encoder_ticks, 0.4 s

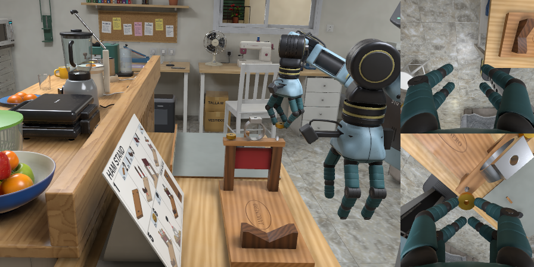R joints 119 34 -95 110 -64 94 -61, 388 -83 251, 0 -3 -100, 73 -69 2, 24, tips 19 -21 131, 19 19 130, -19 8 127, -19 -9 128. L joints 128 82 -102 94 -82 115 -75, 401 468 281, 0 0 -100, 2 -100 0, 46, tips 19 31 131, 19 -31 131, -19 -31 131, -19 31 131. Torso joints 682. Base. Camera 646 1018 573, -1 -95 -32, -100 0 3
3400,2432,966,3294,1319,3118,1350,24,19,-21,131,19,19,130,-19,8,127,-19,-9,128,3508,2978,892,3118,1110,3362,1190,46,19,31,131,19,-31,131,-19,-31,131,-19,31,131,682,0,0,2048

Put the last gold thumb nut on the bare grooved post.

3373,2408,950,3272,1302,3102,1349,9,19,-11,128,19,5,125,-19,5,126,-19,-5,126,3509,2979,892,3119,1111,3363,1191,46,19,31,131,19,-31,131,-19,-31,131,-19,31,131,682,0,0,2048
